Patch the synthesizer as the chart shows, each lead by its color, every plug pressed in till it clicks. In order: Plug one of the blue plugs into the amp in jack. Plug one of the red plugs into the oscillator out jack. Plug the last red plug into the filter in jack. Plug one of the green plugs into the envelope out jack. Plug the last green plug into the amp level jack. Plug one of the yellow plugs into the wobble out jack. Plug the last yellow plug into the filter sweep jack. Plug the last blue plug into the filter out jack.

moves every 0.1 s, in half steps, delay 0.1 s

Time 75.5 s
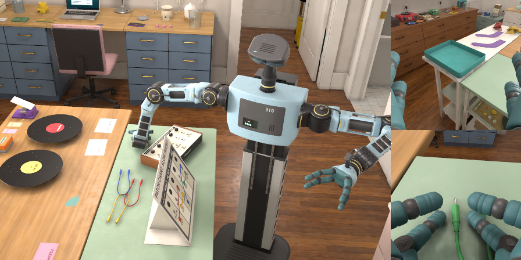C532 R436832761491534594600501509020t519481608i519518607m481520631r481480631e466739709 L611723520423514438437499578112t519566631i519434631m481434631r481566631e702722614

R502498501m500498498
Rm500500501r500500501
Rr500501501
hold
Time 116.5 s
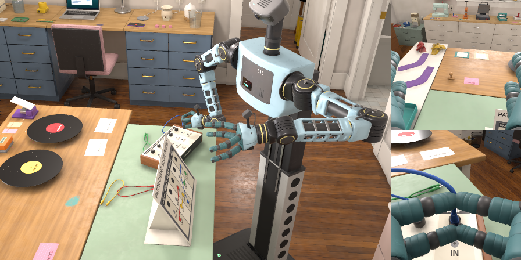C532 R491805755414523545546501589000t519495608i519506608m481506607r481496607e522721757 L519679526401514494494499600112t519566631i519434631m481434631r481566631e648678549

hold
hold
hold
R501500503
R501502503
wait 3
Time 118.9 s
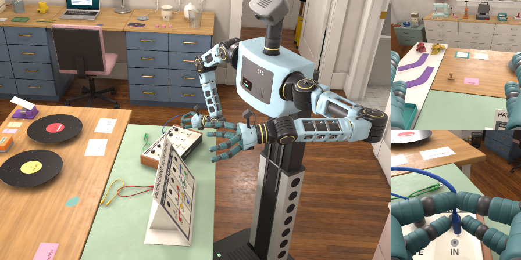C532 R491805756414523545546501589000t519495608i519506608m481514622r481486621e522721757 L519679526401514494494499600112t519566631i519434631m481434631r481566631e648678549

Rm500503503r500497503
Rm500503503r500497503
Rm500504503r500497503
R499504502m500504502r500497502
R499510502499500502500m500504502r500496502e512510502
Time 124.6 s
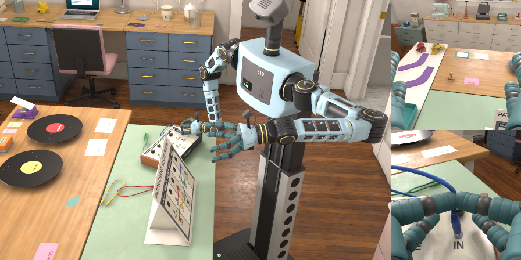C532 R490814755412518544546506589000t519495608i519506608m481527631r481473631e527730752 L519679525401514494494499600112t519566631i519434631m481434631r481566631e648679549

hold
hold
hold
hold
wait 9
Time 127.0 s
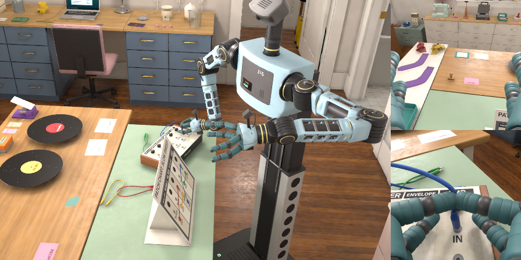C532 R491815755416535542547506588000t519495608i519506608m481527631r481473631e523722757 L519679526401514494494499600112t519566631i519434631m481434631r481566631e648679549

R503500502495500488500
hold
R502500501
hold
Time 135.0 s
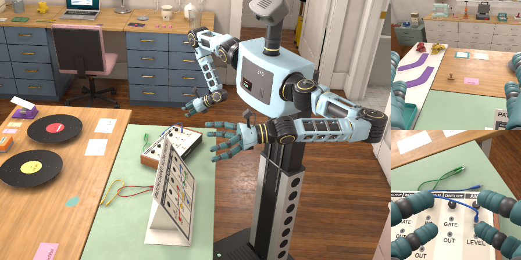C532 R492787742418554520536520591037t519474611i519527611m481527611r481474611e512691765 L519679526401514494494499600112t519566631i519434631m481434631r481566631e648679549

R377542347421466490500
R370528334420458483500
R370512330426452477500e478500486
R374494336435450469500
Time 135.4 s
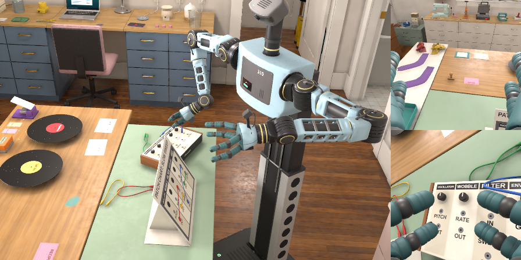C532 R474794717421559484523554581037t519474611i519527611m481527611r481474611e511693764 L519679526401514494494499600112t519566631i519434631m481434631r481566631e648679549

R377480350448448462500
R384470372463448455500
R397462409483452452500e471492482
R413460450505458450500
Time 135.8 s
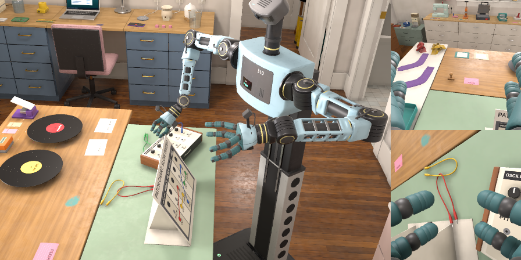C532 R456792693441562449516571569037t519474611i519527611m481527611r481474611e507693761 L519679526401514494494499600112t519566631i519434631m481434631r481566631e648678549

R430462491524466452500
R449470531542472453500e473484483
R467476564555476455500
R480482590564480458500
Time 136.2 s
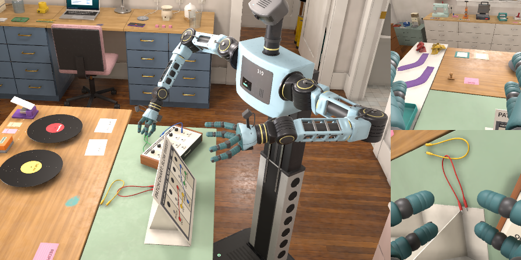C532 R446787691469580448518559579037t519474611i519527611m481527611r481474611e503691758 L519679526401514494494499600112t519566631i519434631m481434631r481566631e648678549

R489482606568486464500e478486486
R493478612568492469500
R495474607562496475500
R496472594552498481500
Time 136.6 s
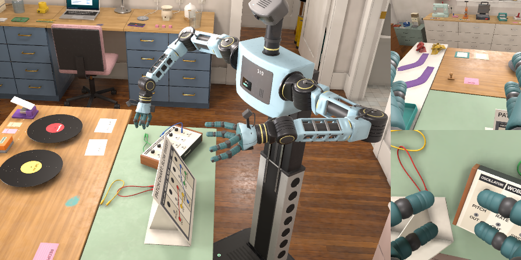C532 R445785707489596476520526595037t519474611i519527611m481527611r481474611e501689757 L519679526401514494494499600112t519566631i519434631m481434631r481566631e648678549

R498474574542500487500
R500480550528500490500
R502488529
R502494513508500498500
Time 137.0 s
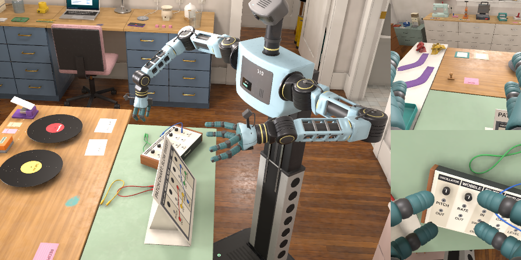C532 R444782718496600497521504598037t519474611i519527611m481527611r481474611e500688756 L519679526401514494494499600112t519566631i519434631m481434631r481566631e648678549

R502498505
hold
hold
B500500504
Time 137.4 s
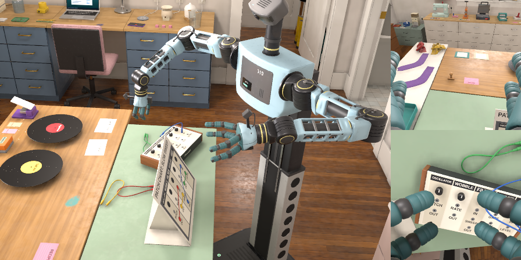C532 R444781719497600499521501598037t519474611i519527611m481527611r481474611e500688756 L519679526401514494494499600112t519566631i519434631m481434631r481566631e648678549

B500500515
B501499532
B501499549
B501499562
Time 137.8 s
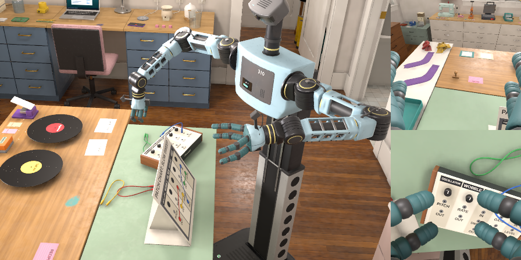C532 R440782708497600499513502599037t519474611i519527611m481527611r481474611e493688748 L530679521402514486486499599112t519566631i519434631m481434631r481566631e657678554

B501499570
B502498572
B502498570
B501499563
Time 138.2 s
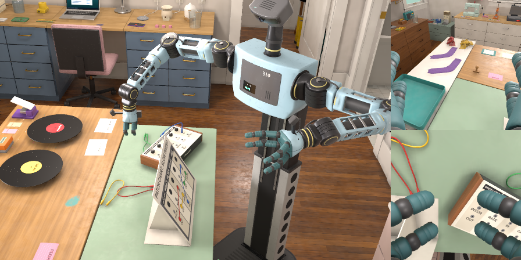C532 R434781676497600499493501600037t519474611i519527611m481527611r481474611e477688727 L560679510407514467467499594112t519566631i519434631m481434631r481566631e677678569

B501499551
B501499535
B500499517
hold
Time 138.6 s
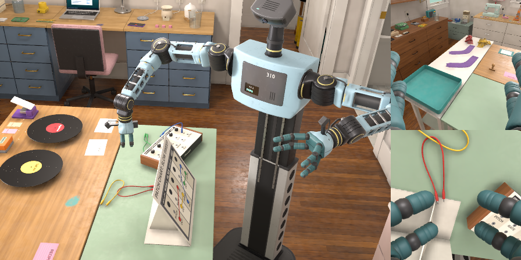C532 R433781659497600498482501598037t519474611i519527611m481527611r481474611e471688714 L576679508411514457457499590112t519566631i519434631m481434631r481566631e687678579

hold
hold
hold
hold
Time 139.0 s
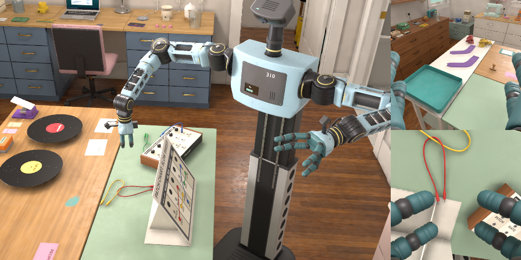C532 R433782659497600498482501598037t519474611i519527611m481527611r481474611e471688714 L576679508411514457457499590112t519566631i519434631m481434631r481566631e686678579

R507512499t500502498i500498498m500498498r500502498
R511528497t500505499i500496499m500496499r500504499
R518552496500502500500t500504499i500494498m500494498r500505498
R523572495t500504499i500497499m500497499r500504499
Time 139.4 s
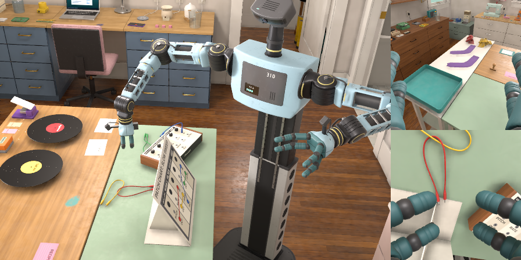C532 R434786659497600498482501598028t519478609i519522609m481522609r481478609e471689713 L576679508411514457457499590112t519566631i519434631m481434631r481566631e686678579

R529584493500504500500t500505500i500494500m500494500r500505500
R532590492t500502499i500497499m500497499r500502499
R533590491499504502500t500506497i500491495m500490495r500509496
R534592492t500502499i500497498m500497498r500503499
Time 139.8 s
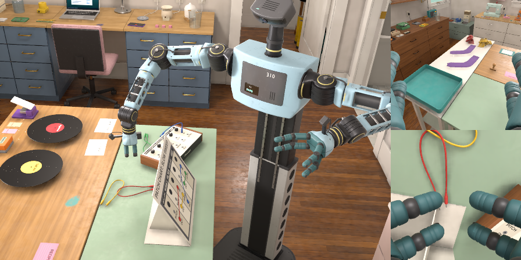C532 R438798657497600499484501599019t519482608i519518608m481518608r481482608e469694708 L576679508411514457457499590112t519566631i519434631m481434631r481566631e686678579

R534592492499504502500t500505497i500493496m500493496r500507496
R534594492t500499502i500502503m500502503r500498503
R533594491500504500500m500503503r500498503
R533594491r500497503e504550447
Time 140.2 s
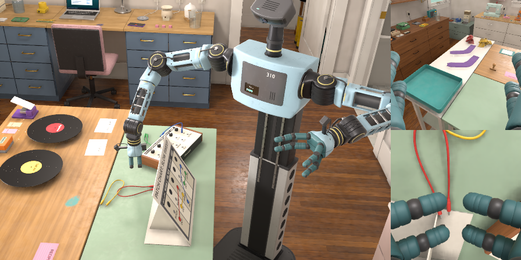C532 R443813656497600499486501599016t519484608i519516608m481515608r481484608e469701701 L576679508411514457457499590112t519566631i519434631m481434631r481566631e686678579

R533592491499504502500
R533590491
R529576493499502502500
R523562495
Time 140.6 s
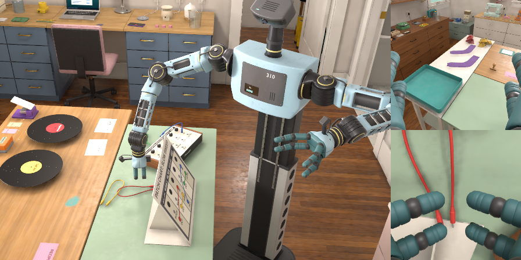C532 R448827654497600499488501599018t519483609i519517609m481517609r481483609e471709693 L576679508411514457457499590112t519566631i519434631m481434631r481566631e686679579

R518538496
R510520499
hold
R502502501
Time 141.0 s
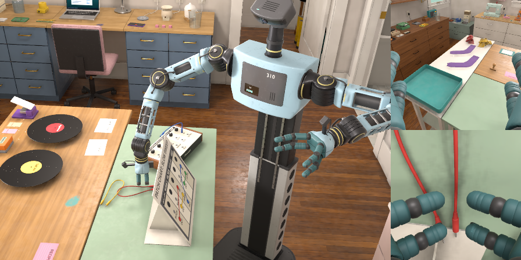C532 R450832654497600498488501599018t519483609i519517609m481517609r481483609e472713691 L576679508411514457457499590112t519566631i519434631m481434631r481566631e686679579

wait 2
R502504501500502500500
R503508502
R508514502500504500500
R511520501
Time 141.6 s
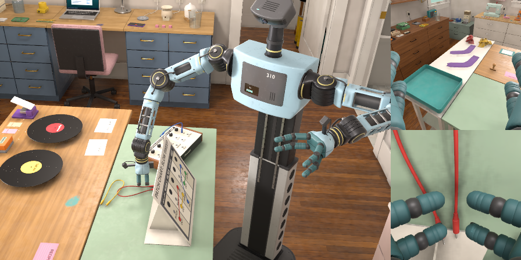C532 R450832654497600499488501599018t519483609i519517609m481517609r481483609e473714690 L576679508411514457457499590112t519566631i519434631m481434631r481566631e686679579

R514524503499504502500
R514526503499504502500
R511526504499504502500
R508526502
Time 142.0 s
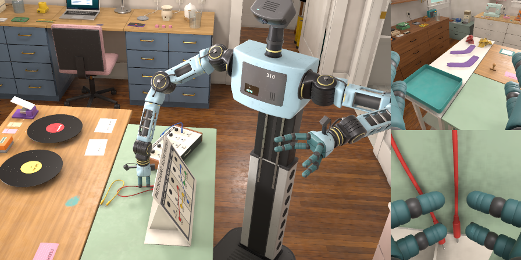C532 R452836654497600498490501600018t519483609i519517609m481517609r481483609e474716689 L576679508411514457457499590112t519566631i519434631m481434631r481566631e686679579

R506524501500502500500
R502520501
hold
hold
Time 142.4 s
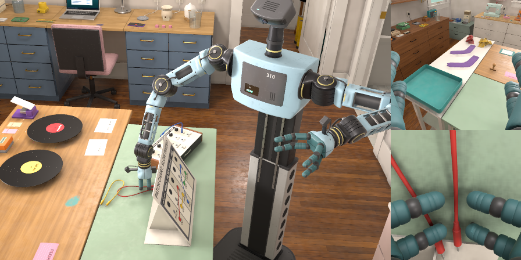C532 R452840654497600498492501600018t519483609i519517609m481517609r481483609e476720687 L576679508411514457457499590112t519566631i519434631m481434631r481566631e686679579

hold
hold
hold
Rt500505500i500495500m500495500r500505500
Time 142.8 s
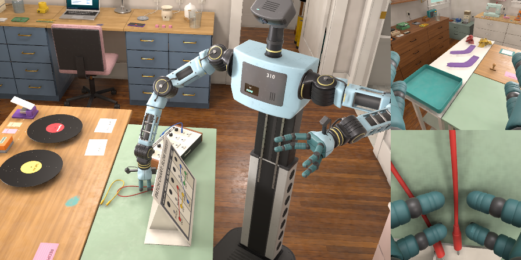C532 R452840654497600498492501600018t519483609i519517609m481517609r481483609e476720687 L576679508411514457457499590112t519566631i519434631m481434631r481566631e686679579

hold
Rt500505500i500495500m500495500r500505500
Rt500505500i500495500m500495500r500505500
Rt500505500i500495500m500495500r500505500
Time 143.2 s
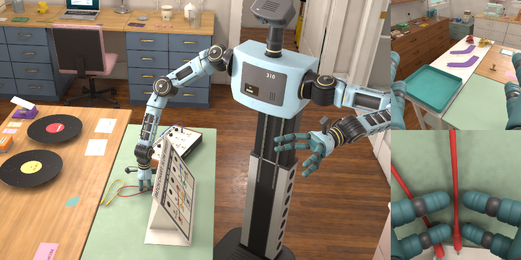C532 R452840654497600498492501600008t519488609i519512609m481512609r481488609e476720687 L576679508411514457457499590112t519566631i519434631m481434631r481566631e686679579

Rt500505500i500495500m500495500r500505500
Rt500505500i500495500m500495500r500505500
Rt500505500i500495500m500500499r500500499
Rt500506499i500494499m500501499r500499499
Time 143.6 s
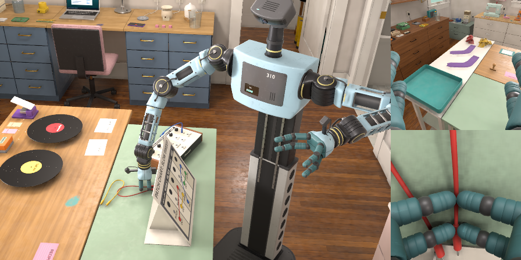C532 R452840654497600498492501600000t519493610i519508610m481509610r481492610e476720687 L576679508411514457457499590112t519566631i519434631m481434631r481566631e686679579

Rt500503497i500495496m500495497r500505497
Rt500503496i500494495m500493496r500507496
Rm500494497r500506497
Rt500504497
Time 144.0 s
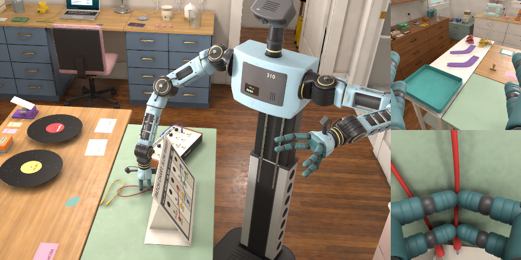C532 R452840654497600498492501600000t519494610i519508610m481507609r481493609e476720687 L576679508411514457457499590112t519566631i519434631m481434631r481566631e686679579

hold
hold
R502496501
R502492501
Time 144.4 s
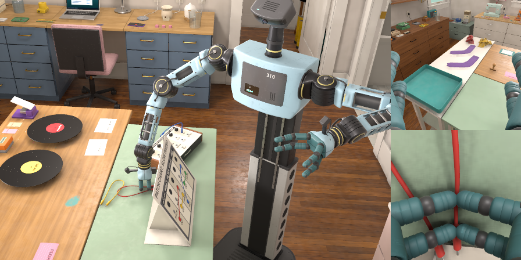C532 R452840654497600498492501600000t519494610i519508610m481507609r481493609e476720687 L576679508411514457457499590112t519566631i519434631m481434631r481566631e686679579

R502484501
R501480503m500495497
R499474502i500494496m500494497r500505497
R497474501t500505496i500493495m500494496r500506496
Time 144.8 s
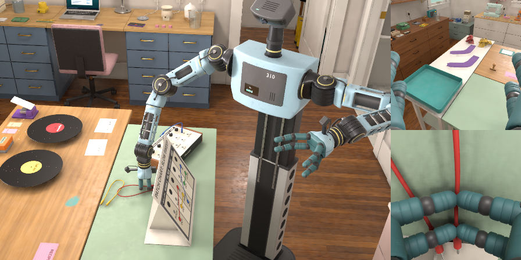C532 R452838654497600498492501600000t519494610i519508610m481507609r481493609e474717689 L576679508411514457457499590112t519566631i519434631m481434631r481566631e686679579

R493470501i500492494m500493495r500507496
R491470500t500506496r500507495
R488468500i500491494m500492494r500508495e490476506
R488468500t500506495i500491493r500508494
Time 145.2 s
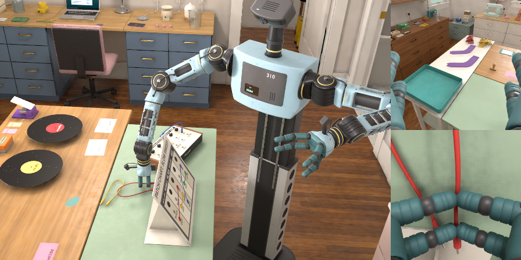C532 R451833653496600498492501600000t519494610i519507610m481507609r481493609e473714691 L576679508411514457457499590112t519566631i519434631m481434631r481566631e686679579

Ri500490492m500491493r500509493
R496486503t500507495
Ri500489492m500490492r500510493
Rt500507494i500488491m500489491r500511492
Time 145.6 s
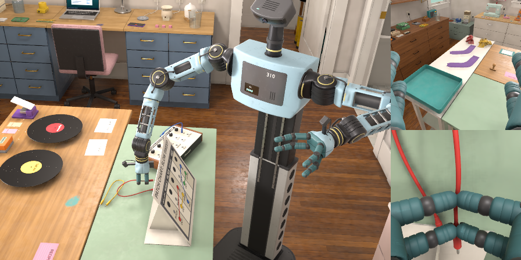C532 R450831653496600498492501600000t519494609i519507610m481507609r481493609e472712691 L576679508411514457457499590112t519566631i519434631m481434631r481566631e686678579

Rt500508494
Ri500487490m500488490r500512491
R500498500t500508493i500487489r500512490
R496490503500498500500t500509493m500487489
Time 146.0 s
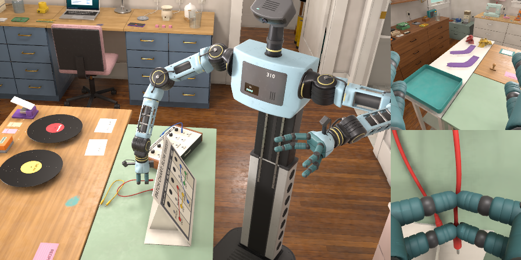C532 R450830653497600498492501600000t519495609i519507610m481507609r481494609e472712691 L576679508411514457457499590112t519566631i519434631m481434631r481566631e686678579

R490478501500496500500i500486488m500486488r500513489
R483462502500492500500t500509493
R476450503500490500500t500509492i500485487m500485487r500514488
R471442502500488500500t500510491r500514487
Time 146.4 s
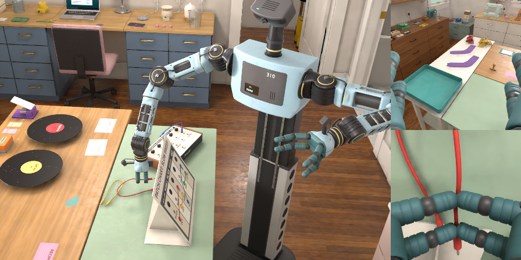C532 R448827654497600498489501599000t519495609i519507609m481507609r481494609e471709693 L576679508411514457457499590112t519566631i519434631m481434631r481566631e686678579

R469440506500488500500i500485486
R468438505501488498500
R469438506501488498500
R469436503501486498500i500485487
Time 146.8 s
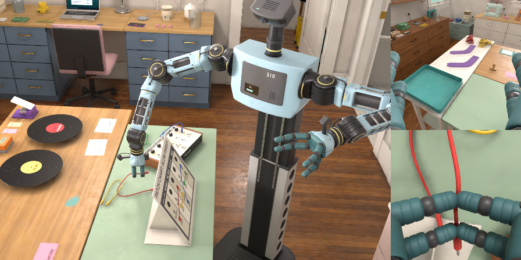C532 R443818654497600498483501599000t519495609i519507609m481507609r481494609e469704697 L576679508411514457457499590112t519566631i519434631m481434631r481566631e686678579

R470438504500486500500
R474436506499486502500
R481436510498486503500
R485434510498486503500
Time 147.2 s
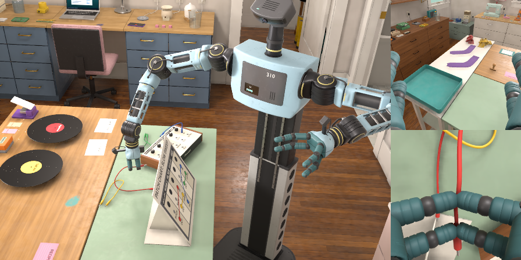C532 R439809655497600498476501597000t519495609i519507609m481507609r481494609e469699702 L576679508411514457457499590112t519566631i519434631m481434631r481566631e686678579

R489432512498486503500
R490432510497486505500
R490432513499486506500
R490432510499486506500
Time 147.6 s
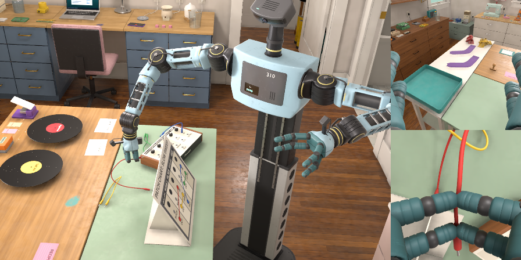C532 R436797656494600496468502595000t519495609i519507609m481507609r481494609e470694708 L576679508411514457457499590112t519566631i519434631m481434631r481566631e686678579

R490432510500486504500
R490432510498486503500
R490434510498486503500
R490442510498488503500
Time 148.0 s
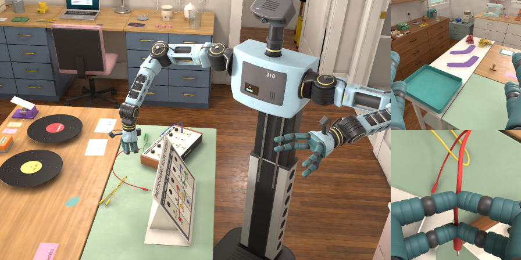C532 R435788658492600495462501592000t519495609i519507609m481507609r481494609e471690714 L576679508411514457457499590112t519566631i519434631m481434631r481566631e686678579

R492454510498490503500
R496470507
hold
hold
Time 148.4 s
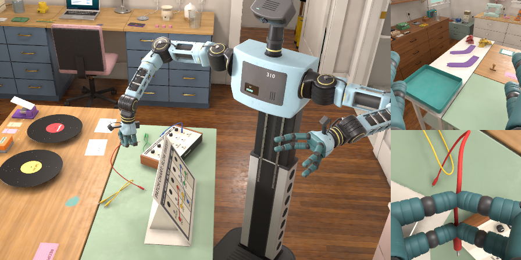C532 R433781659490599494457501590000t519495609i519507609m481507609r481494609e472688717 L576679508411514457457499590112t519566631i519434631m481434631r481566631e686678579

hold
hold
hold
hold
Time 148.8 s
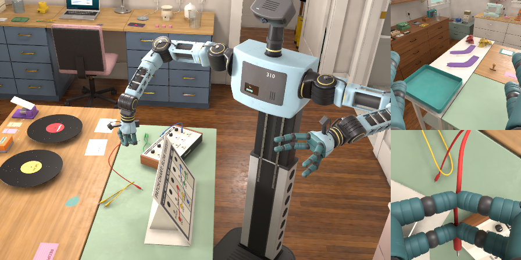C532 R433781659490599494457501590000t519495609i519507609m481507609r481494609e473688717 L576679508411514457457499590112t519566631i519434631m481434631r481566631e686678579

hold
R502498501
hold
hold
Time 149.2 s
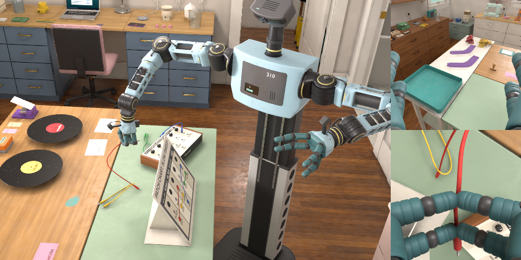C532 R433781659490599494457501590000t519495609i519507609m481507609r481494609e473688717 L576679508411514457457499590112t519566631i519434631m481434631r481566631e686678579

hold
hold
R503490502499498502500
R503480504
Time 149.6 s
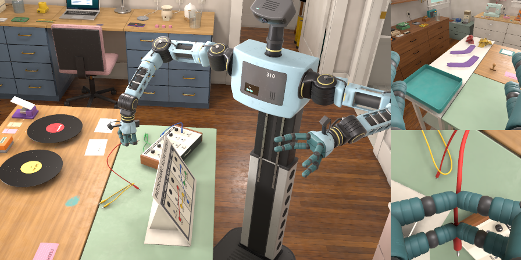C532 R433781659490599494456501590000t519495609i519507609m481507609r481494609e473688717 L576679508411514457457499590112t519566631i519434631m481434631r481566631e686678579

R503464504498494503500
R502452505498492503500
R503444504498490503500
R502442505498492503500
